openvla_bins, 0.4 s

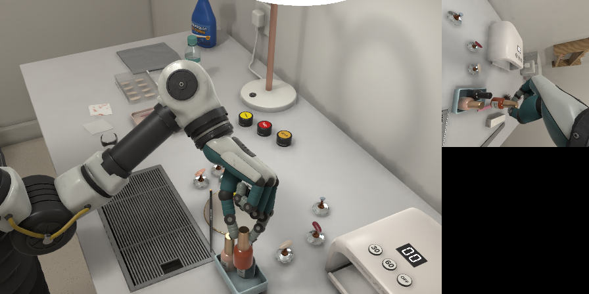R 35 121 702, -11 99 5, 97 12 -22, 5, tips 15 32 124, 16 58 125, 7 45 63, -10 43 56, -22 42 51. Camera 656, 0 -79 -61

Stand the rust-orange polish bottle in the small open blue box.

128 148 143 128 129 127 0 128 128 128 128 128 128 128 128 128 128 128 128 128 128 128
